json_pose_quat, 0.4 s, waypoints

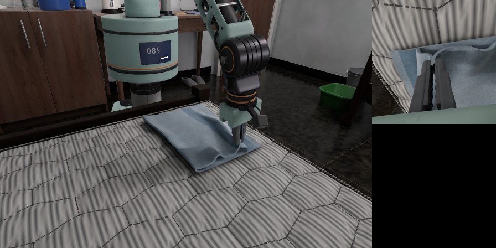R 743 -47 578, 0 11 -99, 0 -99 -11, 4. Camera 1078 -413 914, -74 46 -50, 52 86 2
{"arm": {"position": [0.743, -0.047, 0.578], "rotation": [0.057, -0.998, 0.000, 0.000], "gripper": 0.004}}

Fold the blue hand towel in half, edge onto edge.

{"arm": {"position": [0.743, -0.036, 0.569], "rotation": [0.211, -0.977, -0.001, -0.001], "gripper": 0.000}}
